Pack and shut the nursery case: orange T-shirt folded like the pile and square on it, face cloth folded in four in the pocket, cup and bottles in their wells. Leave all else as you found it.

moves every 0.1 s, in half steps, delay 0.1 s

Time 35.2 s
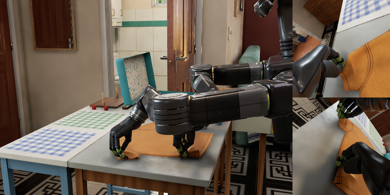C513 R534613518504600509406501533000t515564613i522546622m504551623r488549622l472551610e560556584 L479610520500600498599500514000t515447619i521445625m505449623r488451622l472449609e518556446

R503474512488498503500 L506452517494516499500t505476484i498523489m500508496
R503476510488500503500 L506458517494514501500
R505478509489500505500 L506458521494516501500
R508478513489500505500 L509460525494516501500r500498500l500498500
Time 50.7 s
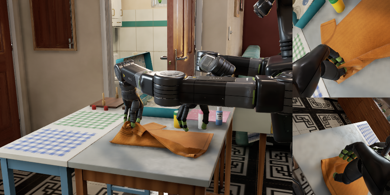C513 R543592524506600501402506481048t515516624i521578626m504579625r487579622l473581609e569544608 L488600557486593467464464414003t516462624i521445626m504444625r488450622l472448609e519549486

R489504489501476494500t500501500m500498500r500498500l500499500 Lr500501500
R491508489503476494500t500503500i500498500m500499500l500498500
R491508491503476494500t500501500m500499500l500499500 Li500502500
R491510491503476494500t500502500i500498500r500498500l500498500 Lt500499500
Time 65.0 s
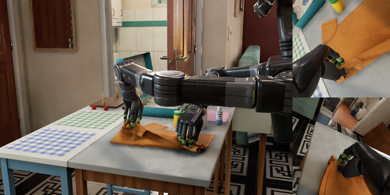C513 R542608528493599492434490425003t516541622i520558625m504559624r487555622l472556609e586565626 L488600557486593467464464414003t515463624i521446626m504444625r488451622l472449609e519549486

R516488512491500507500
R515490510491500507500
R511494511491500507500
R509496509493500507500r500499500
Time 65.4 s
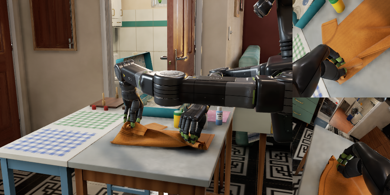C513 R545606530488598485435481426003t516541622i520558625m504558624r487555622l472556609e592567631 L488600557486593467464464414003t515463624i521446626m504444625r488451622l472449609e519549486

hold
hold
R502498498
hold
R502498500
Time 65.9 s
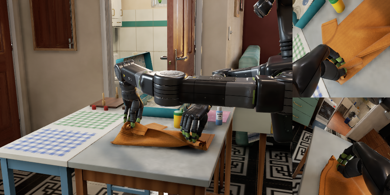C513 R545606531486597483435478427003t516541622i520558625m504558624r487554622l472556609e594568632 L488600557486593467464464414003t515463624i521446626m504444625r488451622l472449609e519549486

R502498502498500502500 L504498502498502500500
R503500506496502502500 L504500504498504502500
R505500509496504504500 L505504507496506502500
R505502511496504504500 L503506510494506503500
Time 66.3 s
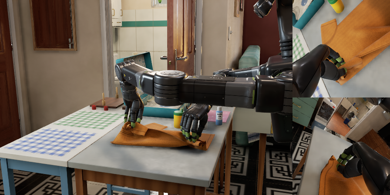C513 R545606532484597482435475428003t516541622i520558625m504558624r487554622l472556609e596569633 L488600558484593466462463415003t515463624i521446626m504444625r488451622l472449609e520549487

R505502511494506505500 L505510511494506503500
R505504511495506507500 L507512511494506503500
R507504511495506507500 L507516509492508503500
R505504511494506505500 L505516511493508505500
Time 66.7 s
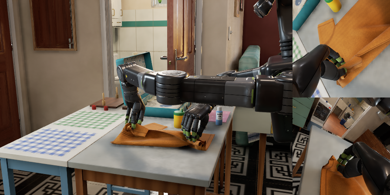C513 R546607535479595479433470432003t516541622i520558625m504558624r487554622l472556609e601572635 L489603561481591463459458419003t515463624i521446626m504444625r488451622l472449609e522550493

R504506514496508504500 L505518511493508505500
R506510513496508504500 L505518511494508505500
R505512511496508504500 L505520509494508503500
R505516509496506504500 L505520506494506503500
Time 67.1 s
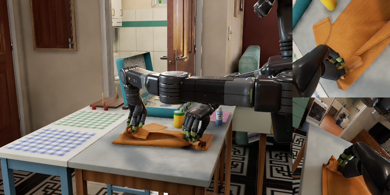C513 R547609538475594477431466436002t515541622i520558625m504558624r487554622l472556609e607575637 L490607563476588459456453423003t515463624i521446626m504444625r488451622l472449609e524551498

R503514508496506504500 L505520506494506503500
R503512506498506502500 L504518504496506504500
R502506500 L504510502
R502502498 L502504498
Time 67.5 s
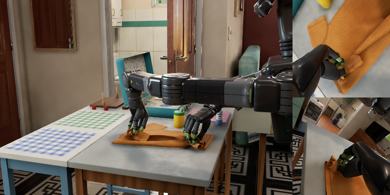C513 R547611539473593476429464439002t515541622i520558625m504558624r487554622l472556609e610579637 L490611565473587458454450427003t515463624i521446626m504444625r488451622l472449609e526553501

hold
hold
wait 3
R502500496 L502498496
L501498494
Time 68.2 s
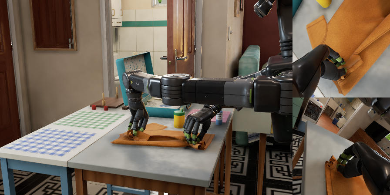C513 R547611539473593477429464439002t515541622i520558625m504558624r487554622l472556609e610579637 L490611564473587458454450427003t515463624i521446626m504444625r488451622l472449609e525553501

hold
hold
hold
L500486498502500498500r500499500l500499500
L500476498506500495500t500499500i500500499m501500500r500496500l500496500
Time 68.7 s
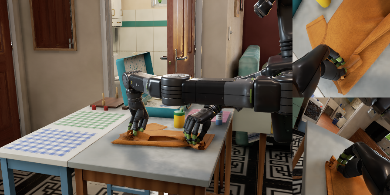C513 R547612539473593477429464439002t515541622i520558625m504558624r487554622l472556609e610579637 L490611564473587458454450427003t515463624i521446626m504444625r488451622l472449609e525553501

L498468498509500493500t500505500i500493500m500494500r500489500l499489500
L500468496509500493500t500501500i500496500m500497500r500492500l500492500
L499468494509500493500t500507500i500491500m500493500r500492499l500492500
L501470492511498493500t500502500i500498500m500498500r500495500l501495500
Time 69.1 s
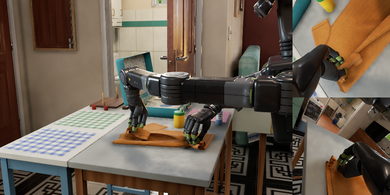C513 R547612539473593477429464439002t515541622i520558625m504558624r487554622l472556609e610579637 L490605564477590463452456424010t515466624i521441626m504441625r488443622l472440609e524551498

L501470490513498492500t500507500i500493500m500493500r500491500l500492500
R500498498 L503468490513498492500t500501500i500499500m500498500r500496500l500496500
L503470488513496492500t500506500i500494500m500493500r500492500l500492500e488490469
L502474486513496492500t500501500i500499500m500499500r500498500l501498500
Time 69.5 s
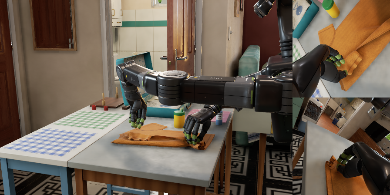C513 R547612539473593477429464439002t515541622i520558625m504558624r487554622l472556609e610579637 L490600563482594471451466420020t515471624i521436626m504435625r488435622l472433610e521550492

L502478484513496492500t500507500i500493500m500494500r500493500l501493500
L502482484513494492500t500502500i500498500m500499500r500499500l500499500
L502484484511494493500t500507500i500493500m500494500r500494500l500494500
L502486484509494495500t500506500i500494500m500494500r500495500l500494500
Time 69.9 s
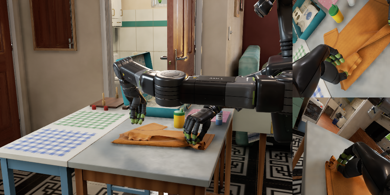C513 R547612539473593477429464439002t515541622i520558625m504558624r487554622l472556609e610579637 L490596561487597478452474416030t515475624i521431626m504431625r488430622l473428610e520550486

L502490486509494495500
L503494488507494495500
Lr500499500
hold
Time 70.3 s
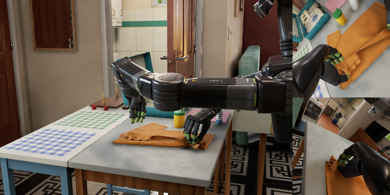C513 R547612539473593477429464439002t515541622i520558625m504558624r487554622l472556609e610579637 L491595558492598484455482412041t515481624i521425626m504425625r488425622l473422610e518551480

L502498498502500500500
hold
hold
hold
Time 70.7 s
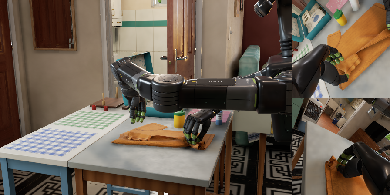C513 R547612539473593477429464439002t515541622i520558625m504558624r487554622l472556609e610579637 L491595558492599485455483412042t515481624i521425626m504425625r488425622l473422610e518551479

L504498498504498498500t500501500m500499500r500499500
L506498495508494497500t500502500i500499500m500498500r500498500l500499500
L506500495509492495500
L506500495511492495500t500502500i500498500m500498500r500498500l500498500
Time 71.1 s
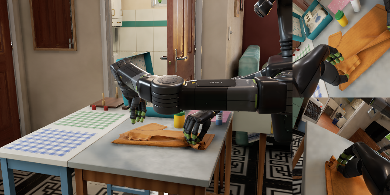C513 R547612539473593477429464439002t515541622i520558625m504558624r487554622l472556609e610579637 L492595558495599488458487410044t515483624i521424626m504423625r488423622l473422610e517553476

L506502495513492494500
L505502493515490494500t500502500i500498500m500499500r500498500l500498500
L503506492515490494500m500499500
L503506492517490494500t500502500i500498500m500499500r500498500l500498500
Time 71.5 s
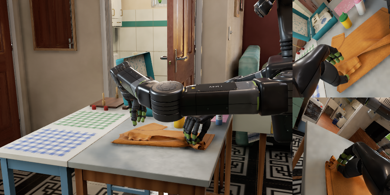C513 R547612539473593477429464439002t515541622i520558625m504558624r487554622l472556609e610579637 L492596558499600498463498407047t515484624i521422626m504422625r488421622l473420610e517557470

L503510494517490494500m500499500
L502510496517490494500m500499500
L504512498517490494500t500501500m500499500r500499500e500522468
L504512498518490496500i500499500m500499500l500499500
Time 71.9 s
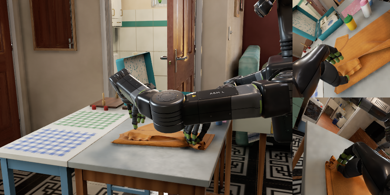C513 R547612539473593477429464439002t515541622i520558625m504558624r487554622l472556609e610579637 L493598558503599511470511405050t515486624i521421626m504421625r487420622l472418610e517562463

L502516496516490496500
L502516498518490496500
L504518498516492496500
L502518496516492496500
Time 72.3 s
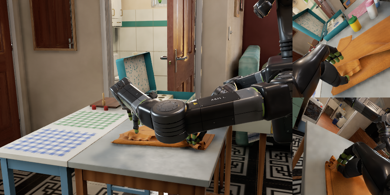C513 R547612539473593477429464439002t515541622i520558625m504558624r487554622l472556609e610579637 L493602558504597522477522405051t515486624i522420626m504420625r487420622l472417610e518568457

L502522498514492496500
L500528498514492496500
L498532502512494499500
L498534502510496499500
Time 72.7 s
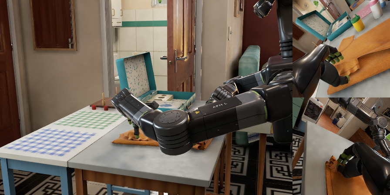C513 R547612539473593477429464439002t515541622i520558625m504558624r487554622l472556609e610579637 L493607558505595531482532407051t515486624i522420626m504420625r487420622l472417610e520574453

L500522502
hold
hold
L502498500
hold
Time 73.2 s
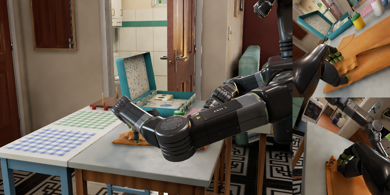C513 R547612539473593477429464439002t515541622i520558625m504558624r487554622l472556609e610579637 L493610558505594533483534407051t515486624i522420626m504420625r487420622l472417610e521576453

hold
hold
L502498502
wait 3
L502496502
L502496504502498500500t500499500i499501500m500501500r500501500l500501500
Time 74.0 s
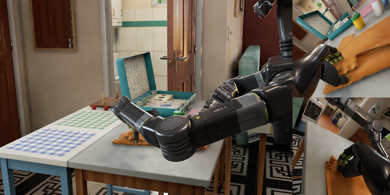C513 R547612539473593477429464439002t515541622i520558625m504558624r487554622l472556609e610579637 L493611559505594533483534407051t515486624i522420626m504420625r487420622l472417610e521576453

L505496506
L505498506502500500500r500502500
L503498508502500500500t501495500i500503500m500501500r500506500l500506500
L503500510502500500500t500499500i501500500r500502500l500501499
